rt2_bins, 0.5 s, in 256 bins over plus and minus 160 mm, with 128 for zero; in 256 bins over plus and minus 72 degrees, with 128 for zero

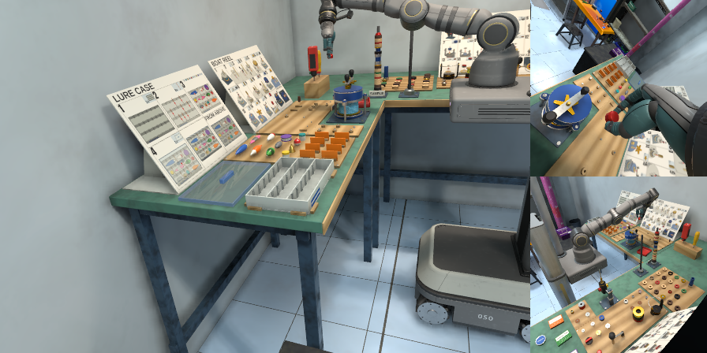R 587 24 1030, 0 0 -100, -8 100 0, 8, tips 14 25 104, 13 54 105, 5 37 56. Base. Camera 214 1420 1223, 41 -81 -42, -91 -40 -11

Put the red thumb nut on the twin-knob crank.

0 128 128 127 128 128 128 255 128 128 128 128 128 128 128 128 128 114 128 128
